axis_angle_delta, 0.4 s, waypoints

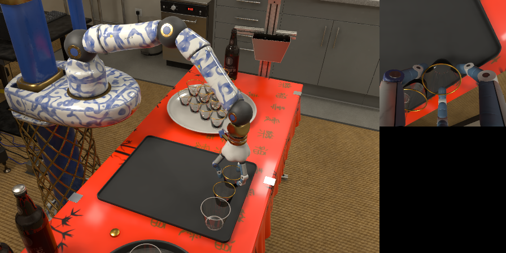R 645 -52 52, 0 0 -100, 95 32 0, 61, tips 0 -41 146, 32 19 146, -33 18 146. Base. Camera 822 -900 865, -30 75 -58, 93 38 1

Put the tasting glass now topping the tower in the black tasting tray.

position: 0.0 0.1 0.2; gripper: 8.9; thumb: 0.0 -1.5 0.0; index: 1.4 0.8 0.0; middle: -1.4 0.9 0.0
base: 0.0 0.0 0.0
